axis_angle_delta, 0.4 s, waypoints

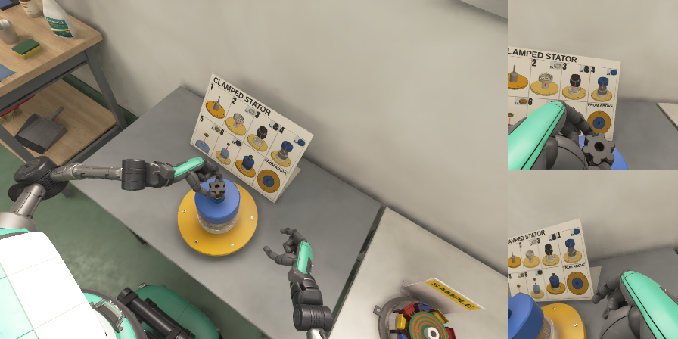R 462 -213 202, 15 80 -58, 98 -18 0, 35, tips 15 12 124, 15 81 125, 6 44 74, -10 41 66, -21 39 59. L 482 5 241, 15 -71 -69, -99 -16 -4, 20, tips 17 -22 124, 15 -68 125, 6 -45 62, -10 -43 56, -22 -42 51. Base. Camera 202 -225 932, 48 21 -85, 54 -84 10

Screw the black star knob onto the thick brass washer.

right position: 0.0 0.0 0.0; gripper: 3.5; thumb: 0.0 0.0 0.0; index: 0.0 0.0 0.0; middle: 0.0 0.0 0.0; ring: 0.0 0.0 0.0; little: 0.1 0.0 -0.1
left position: 0.2 -0.2 -0.1; rotation: 0.01 -0.01 -1.00 18.1; gripper: 0.5; thumb: -0.1 -2.1 -0.5; index: 0.3 2.0 -0.6; middle: 0.0 0.0 0.0; ring: 0.0 0.1 0.0; little: 0.0 0.0 0.0
base: 0.0 0.0 0.0
